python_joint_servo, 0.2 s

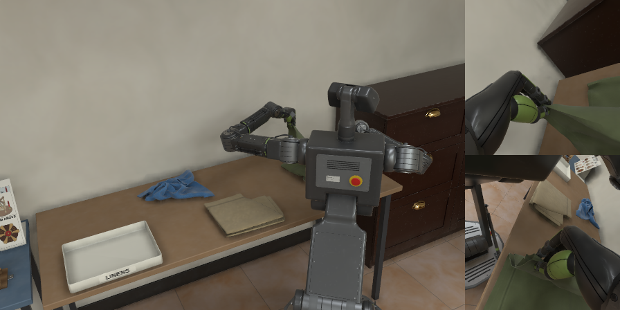R joints 60 18 -60 121 -89 87 154, 259 38 156, 0 0 -100, -52 85 0, 0, tips 15 37 125, 22 52 126, 1 51 126, -13 47 122, -28 49 109. L joints 71 70 -62 103 72 -44 16, 575 306 238, 36 -13 -93, -87 32 -38, 0, tips 13 -38 125, 22 -50 126, 5 -51 126, -13 -47 122, -28 -49 109. Torso joints 378. Base. Camera -1545 -74 1166, 84 29 -45, 29 -95 -6
right.servo_j([1.042, 0.319, -1.050, 2.119, -1.559, 1.517, 2.680])
right.gripper.move(0.000)
right.move_thumb(0.015, 0.037, 0.125)
right.move_index(0.022, 0.052, 0.126)
right.move_middle(0.001, 0.051, 0.126)
right.move_ring(-0.013, 0.047, 0.122)
right.move_little(-0.028, 0.049, 0.109)
left.servo_j([1.236, 1.216, -1.076, 1.802, 1.251, -0.760, 0.279])
left.gripper.move(0.000)
left.move_thumb(0.013, -0.038, 0.125)
left.move_index(0.022, -0.050, 0.126)
left.move_middle(0.005, -0.051, 0.126)
left.move_ring(-0.013, -0.047, 0.122)
left.move_little(-0.028, -0.049, 0.109)
torso.move(0.378)
base.move(0.000, 0.000, 0.000)

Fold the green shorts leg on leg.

right.servo_j([1.050, 0.266, -1.078, 2.113, -1.580, 1.511, 2.710])
right.move_thumb(0.020, 0.074, 0.107)
right.move_index(0.019, 0.032, 0.117)
right.move_middle(0.005, 0.040, 0.120)
right.move_ring(-0.012, 0.047, 0.122)
left.servo_j([1.215, 1.291, -1.065, 1.835, 1.289, -0.743, 0.260])
left.move_thumb(0.019, -0.075, 0.108)
left.move_index(0.019, -0.031, 0.117)
left.move_middle(0.005, -0.041, 0.121)
left.move_ring(-0.013, -0.048, 0.122)
left.move_little(-0.028, -0.050, 0.109)
base.move(0.010, -0.009, -0.017)
